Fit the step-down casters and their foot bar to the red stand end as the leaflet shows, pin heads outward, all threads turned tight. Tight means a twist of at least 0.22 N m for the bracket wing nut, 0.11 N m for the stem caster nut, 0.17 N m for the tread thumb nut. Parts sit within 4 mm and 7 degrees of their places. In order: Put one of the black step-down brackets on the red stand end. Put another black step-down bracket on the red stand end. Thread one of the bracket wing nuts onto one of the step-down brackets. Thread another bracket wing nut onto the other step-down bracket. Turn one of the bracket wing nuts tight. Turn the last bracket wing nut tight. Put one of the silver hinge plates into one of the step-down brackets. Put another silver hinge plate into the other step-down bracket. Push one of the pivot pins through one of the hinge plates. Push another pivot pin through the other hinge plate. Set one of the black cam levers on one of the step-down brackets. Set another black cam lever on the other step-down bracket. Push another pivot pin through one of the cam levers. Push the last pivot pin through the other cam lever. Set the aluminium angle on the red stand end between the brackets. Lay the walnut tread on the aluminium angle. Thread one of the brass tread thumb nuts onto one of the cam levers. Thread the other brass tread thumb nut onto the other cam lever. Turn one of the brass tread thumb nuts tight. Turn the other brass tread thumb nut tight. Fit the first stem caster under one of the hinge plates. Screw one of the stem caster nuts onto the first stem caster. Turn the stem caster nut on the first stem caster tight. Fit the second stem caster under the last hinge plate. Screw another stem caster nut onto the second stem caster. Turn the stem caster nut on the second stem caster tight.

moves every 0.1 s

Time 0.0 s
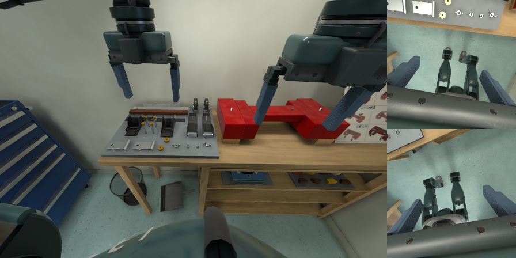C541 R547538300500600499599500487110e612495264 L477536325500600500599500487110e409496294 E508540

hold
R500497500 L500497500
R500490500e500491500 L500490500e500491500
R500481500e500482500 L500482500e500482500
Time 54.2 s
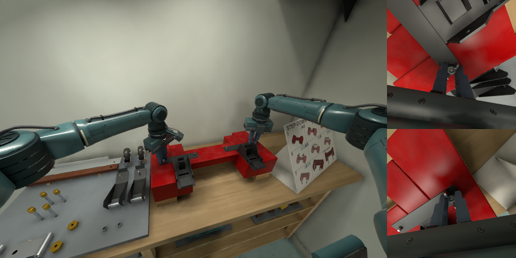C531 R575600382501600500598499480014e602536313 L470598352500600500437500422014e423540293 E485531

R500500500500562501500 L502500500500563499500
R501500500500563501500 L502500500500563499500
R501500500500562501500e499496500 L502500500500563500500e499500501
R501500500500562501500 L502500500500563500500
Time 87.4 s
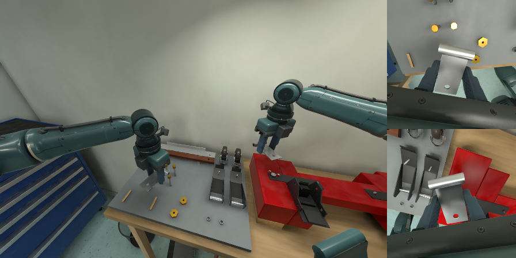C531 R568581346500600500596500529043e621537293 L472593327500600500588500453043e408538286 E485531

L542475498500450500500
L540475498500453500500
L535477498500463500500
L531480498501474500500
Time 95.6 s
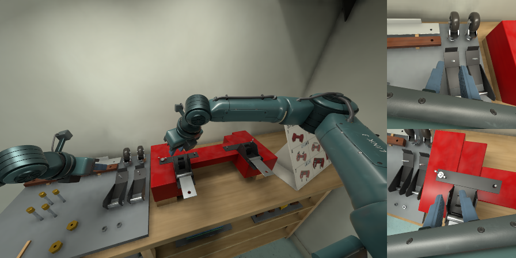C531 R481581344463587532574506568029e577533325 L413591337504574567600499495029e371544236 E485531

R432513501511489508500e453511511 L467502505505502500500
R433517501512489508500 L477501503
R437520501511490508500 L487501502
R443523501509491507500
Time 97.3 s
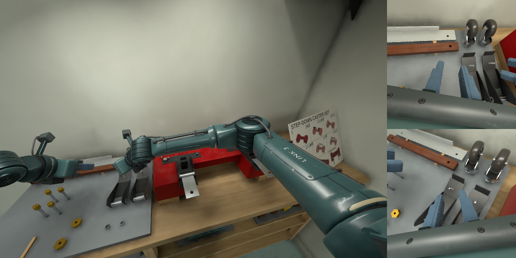C531 R434600343441571539556500583029e540548327 L402591338505571570600500493029e369545230 E485531

B501517558
B501520566
B502520569
B502519565
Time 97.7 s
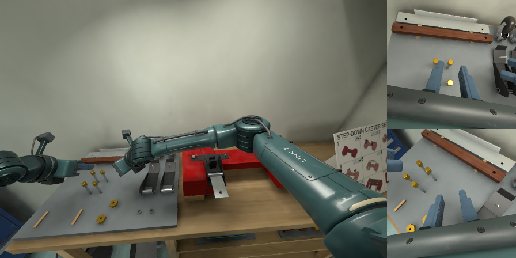C531 R434600343441571539556500583029e541548327 L402592338505571570600499493029e370545230 E485531

B501516557
B501513544
B500507526
hold
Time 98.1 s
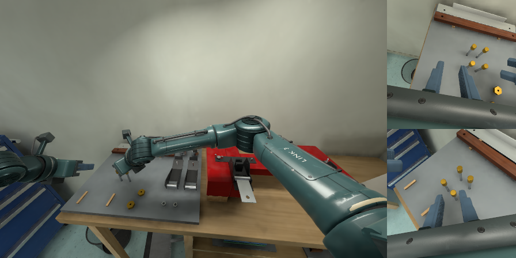C531 R434600343442571539556500583029e541548327 L402592338505571571600499493029e370545230 E485531

L501500501500500501500
L501499500
hold
hold
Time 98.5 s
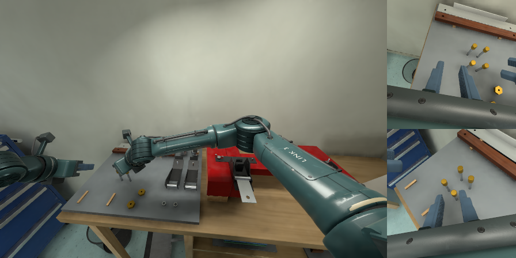C531 R434600343441571539556500583029e541548327 L402591338505571571600500493029e369545230 E485531

hold
hold
R500509501
R500517502
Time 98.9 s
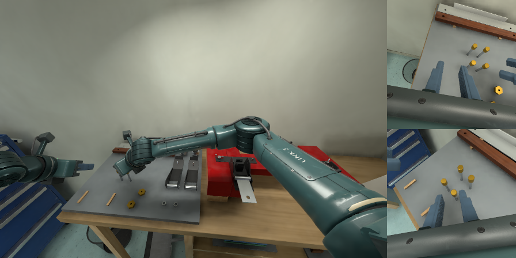C531 R434602343442571539556500583029e540549327 L402591338505571571600500493029e369545230 E485531

R501520502
R501515501
R500509500
hold
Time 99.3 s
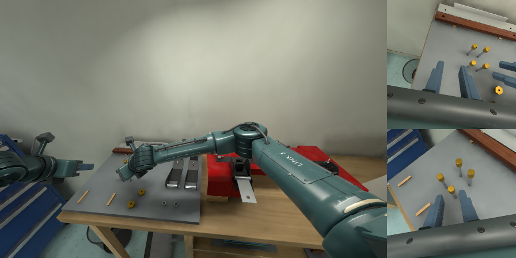C531 R434607344441571539556500583029e540553327 L402591338505571571600500493029e369545230 E485531

R500500500
hold
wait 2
R494506505
R489511509500501500500
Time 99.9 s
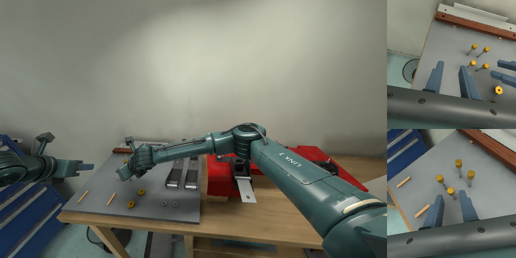C531 R433609345441571539556500583029e539553326 L402591338505571571600500493029e369545230 E485531

R488514508
R490512506500500500472
R494507504
hold
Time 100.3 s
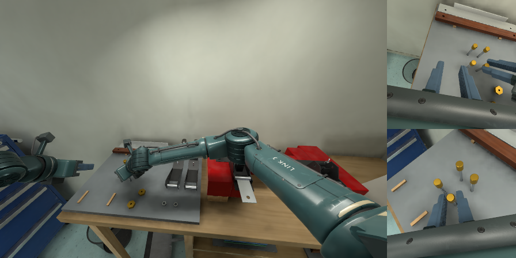C531 R429613347442571539556500583015e535556325 L402591338505571571600500493029e369545230 E485531

hold
hold
hold
R500498500
R500491500
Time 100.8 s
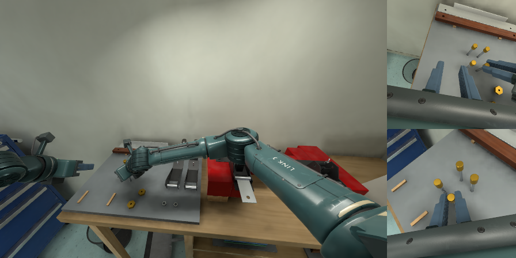C531 R429612347442571539556500583014e535556325 L402591338505571571600500493029e369545230 E485531

R501482500e502487502
R509476500499501500500e510481505
R520476502498502500500
R537479504494506501500
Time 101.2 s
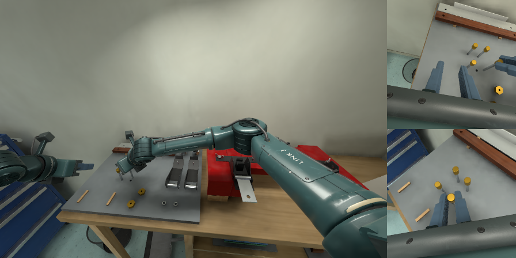C531 R435602348442572539558502582014e539550327 L402591338505571570600500493029e370545230 E485531

R551479506489510502500
R562483505481516503500e555491504
R566485505476521504500e556490500
R568486505473524504500
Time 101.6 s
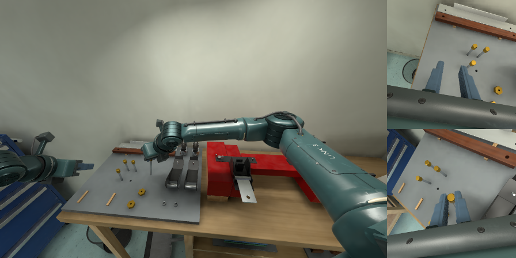C531 R460595350448579532575525561014e561546329 L402591338505571571600500493029e369544230 E485531

R568488505472525504500
R568488505472525504500
R569489505472525504500e555496482
R568490505472525504500
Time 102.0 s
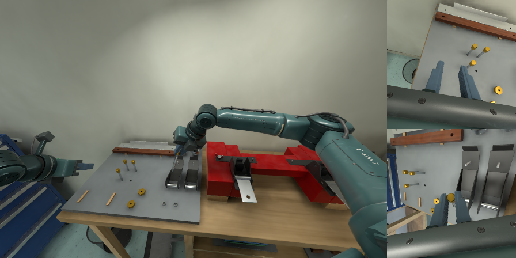C531 R489591353452586517588545517014e584545323 L402591338505571571600500493029e369545230 E485531

R568490505472525505500
R568491504472526505500
R568490504472525504500
R567490505472525504500
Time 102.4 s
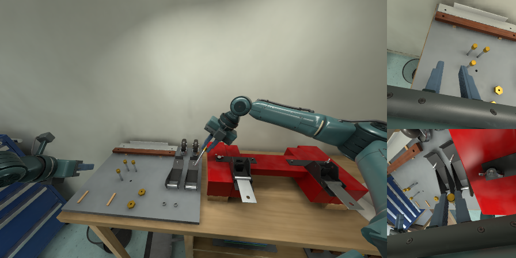C531 R516586355450587500582547467014e603546313 L402591338505571571600500493029e369545230 E485531

R567491506472525505500e530498474
R568491506472525505500e526497475
R568490505472525505500e521498478 L501501500
R567491505472525504500e517499480 L507505502
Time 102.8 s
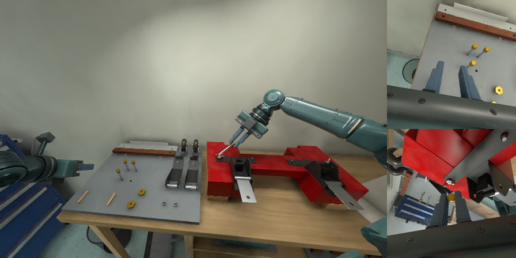C531 R544582357442580486559529425014e614545302 L402592338505571571600500493029e369545230 E485531

R566492506473524504500e512500485 L514511504
R562493506476521504500e509499489 L523518507
R558494506481517503500 L529522509
R550494505488512502500 L530522509
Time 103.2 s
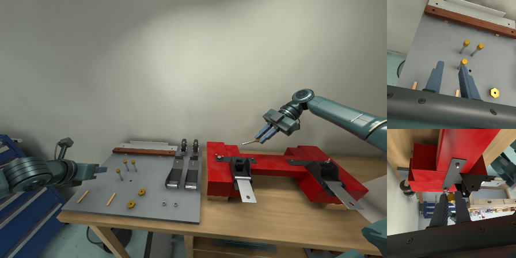C531 R570579360433572479534504406014e619545297 L412599341505571570600500493029e371547237 E485531

R540496505493506501500 L526519508
R528498503497502500500 L518514506
R517499502 L512510504
R508500501500500499500
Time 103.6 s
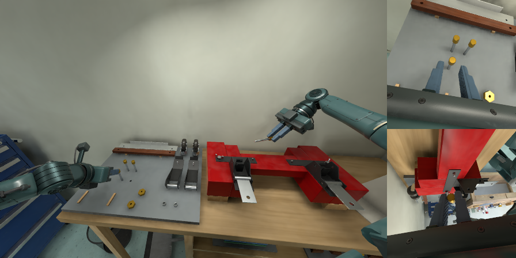C531 R580578361432571479530500405014e618545298 L420605344505571570600500493029e373551244 E485531

L502501500
R500500500
hold
L500501501
L500506507
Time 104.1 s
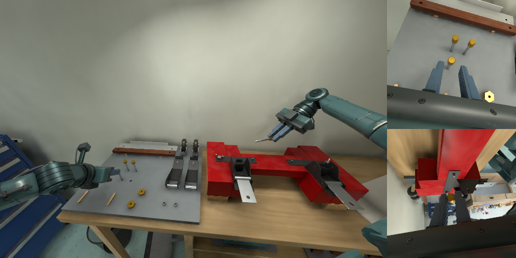C531 R581578361433571479530500405014e618544298 L420605344505571570600500493029e373552245 E485531

L501511513501501500500
L501513514
L501511512500500500472
L500507507
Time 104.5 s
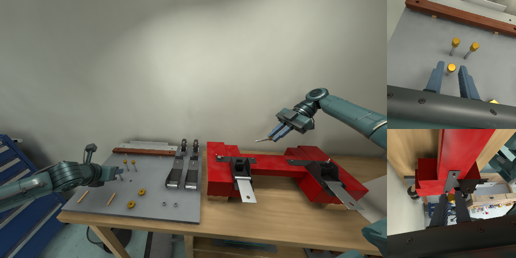C531 R581578361433571479530500405014e618544298 L420610349505571571600500493023e375554249 E485531

hold
hold
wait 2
L500498500
L500490500
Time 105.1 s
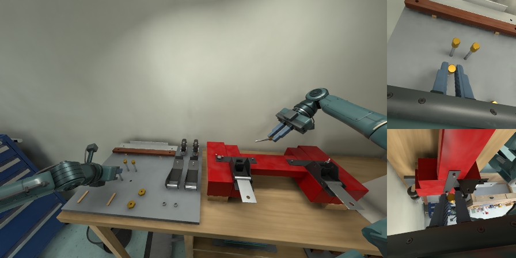C531 R581578361433571479530500405014e618544298 L420610350505571571600500493014e376554250 E485531

L500480499500499499500
L503475496496494494500e499485501
L506476492490487488500
L511480488484479481500
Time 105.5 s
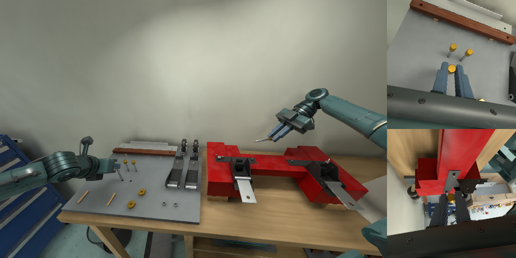C531 R581578361433571479530500405014e618545298 L421601348505574567600491502014e375550250 E485531

L515485484479472474500
L518489480476468470500
L520490478474466468500
L522491477473466468500e502497505
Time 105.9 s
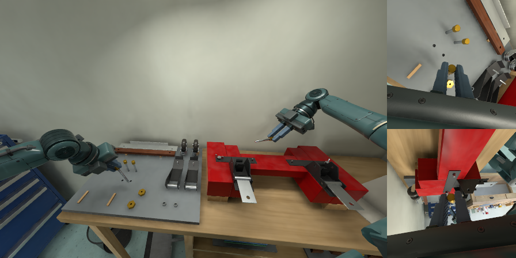C531 R581579361433571479530500405014e618545298 L428596340516589544578462550014e377547254 E485531

L524491477473466467500e501499502
L525491477474465467500e498502496
L525490478474465468500
L524491480475467469500
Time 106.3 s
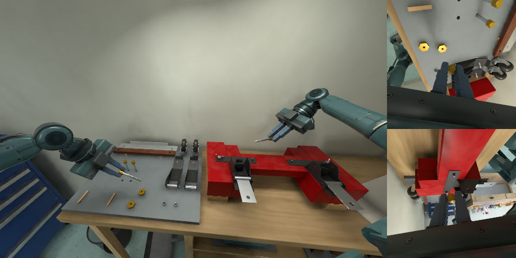C531 R581578361433571479530500405014e618544298 L439592331542587524522464591014e376548253 E485531

L523490482476469471500
L520491484480474475500
L517491486484479480500
L514492488490486487500
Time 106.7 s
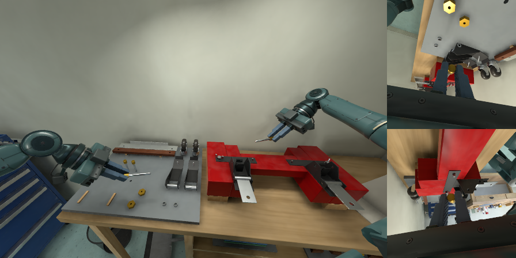C531 R581578361433571479530500405014e618544298 L447588324564574521477493597014e374551247 E485531

L511493490494492492500
L506496494
L502499498
hold
hold
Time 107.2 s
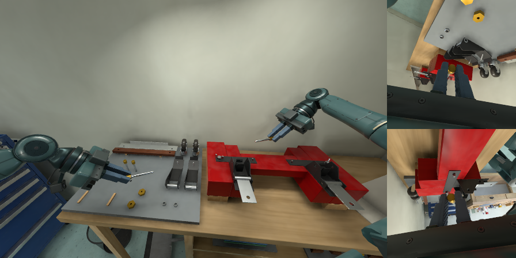C531 R581578361433571479530500405014e618544298 L450586322568570521470500595014e373551245 E485531

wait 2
B500499499
B500498497
B499497494
B499496492
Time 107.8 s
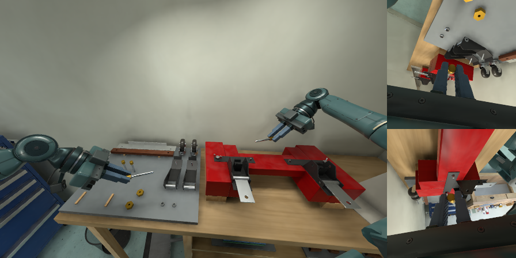C531 R581578361433571479530500405014e618544298 L450586322568571521470500595014e373551245 E485531

B499495491
B499494489
B499494487
B498493485
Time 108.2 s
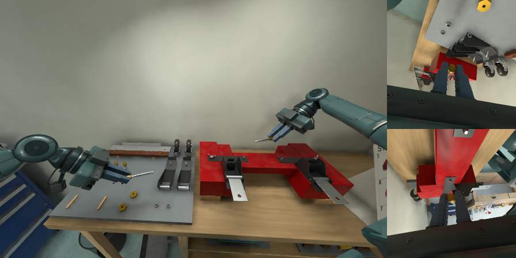C531 R581578361433571479530500405014e617544298 L450586322568571521470500595014e373551245 E485531

B498492484
B498491483
B498491483
B498491482
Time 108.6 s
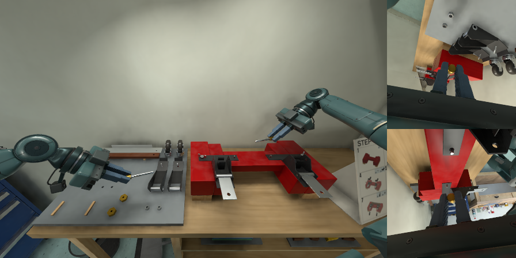C531 R581578361433571479530500405014e617544298 L450586322568571521470500595014e373551244 E485531

B498491482
B498491482
B498491483
B498491484
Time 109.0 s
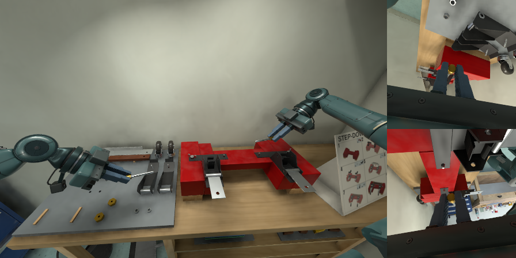C531 R581578361433571479530500405014e617544298 L450586322568571521470500595014e373551244 E485531

B499492485
B499492486
B499493487
B498494488
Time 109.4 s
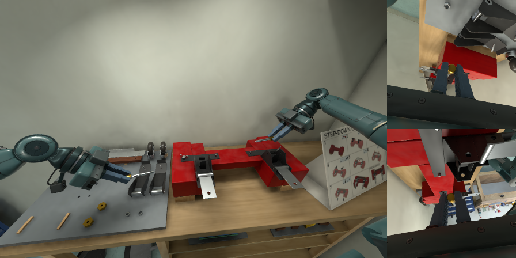C531 R581578361433571479530500405014e618544298 L450586322568571521470500595014e373551245 E485531

B499496490
B499497493
B500497495
hold
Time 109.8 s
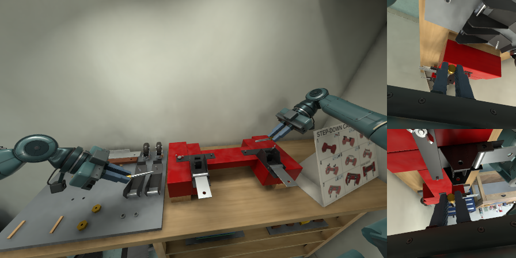C531 R581578361433571479530500405014e618544298 L450586322568571521470500595014e373551245 E485531

hold
B499500500
B499499499
B500499497
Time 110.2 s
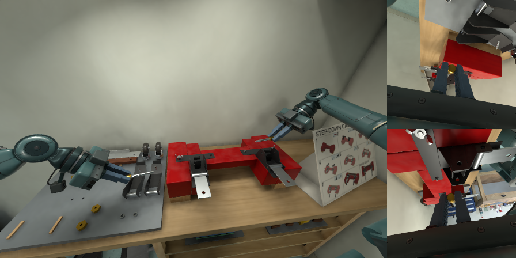C531 R581578361433571479530500405014e618544298 L450586322568570521470500595014e374551245 E485531

B500498496
B500498496
B499498496
B499498495
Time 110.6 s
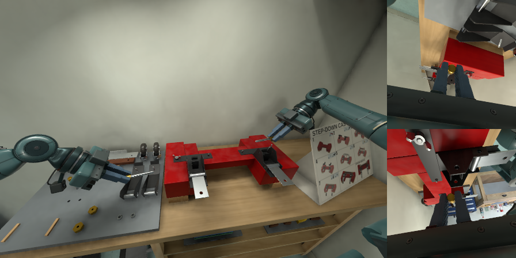C531 R581578361433571479530500405014e618544298 L450586322568571521470500595014e373551245 E485531

B499497494
B500496493
B500496493
B499496493
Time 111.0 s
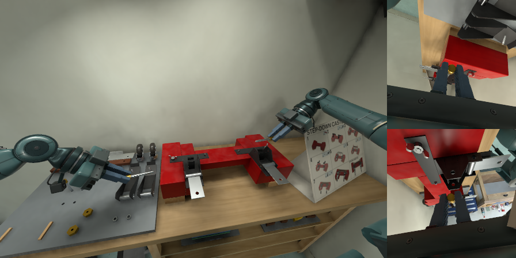C531 R580578361433571479530500405014e618544298 L450586322568571521470500595014e373551245 E485531

B499496492
B499496491
B499495491
B499495491
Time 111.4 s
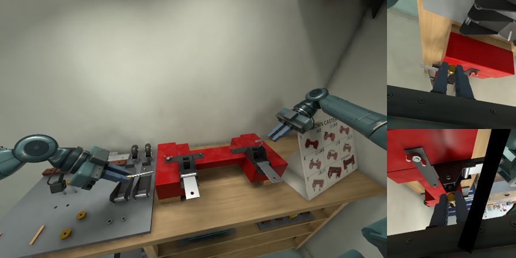C531 R581578361433571479530500405014e618544298 L450586322568571521470500595014e373551245 E485531

B499495491
B499496491
B499495491
R501500500 B500502505
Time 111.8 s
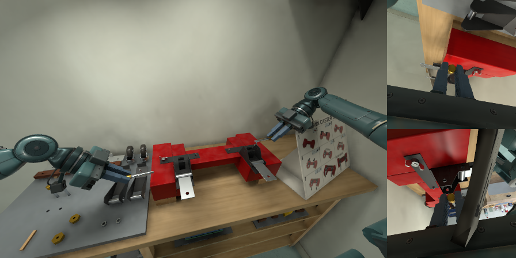C531 R580578361434572479531500405014e618544298 L450586322568570521470500595014e374551245 E485531

B501510518
B501512522
hold
R501500500
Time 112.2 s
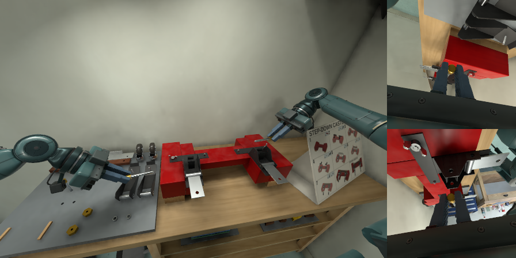C531 R580578361433571479530500405014e619544298 L450586322568570521470500595014e374551245 E485531

R505502500500500500500
hold
hold
hold
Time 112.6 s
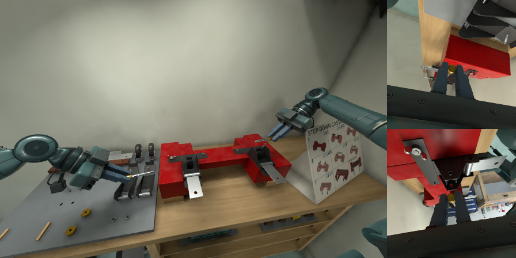C531 R580578361433571479530500405014e618544298 L450586322568570521470500595014e374551245 E485531

hold
hold
hold
hold
hold
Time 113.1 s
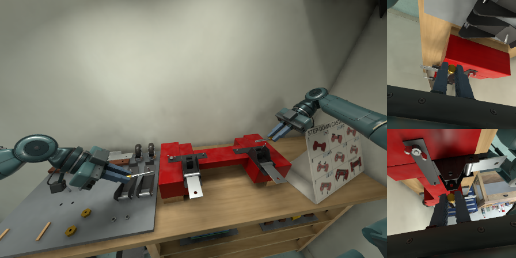C531 R580578361433571479530500405014e618544298 L450586322568571521470500595014e374551245 E485531

hold
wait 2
R500490500
R501478499
R504464497502500501500
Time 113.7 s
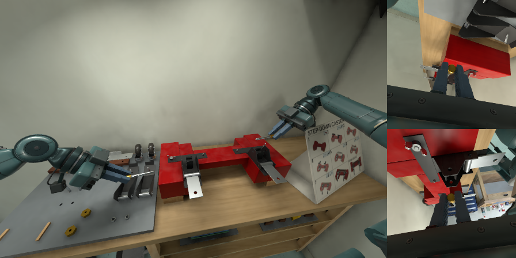C531 R580574361433571479530500405014e618543298 L450586322568571521470500595014e373551245 E485531

R510457494504499502500
R520460488507498503500
R530468482510497504500
R538482478512497505500
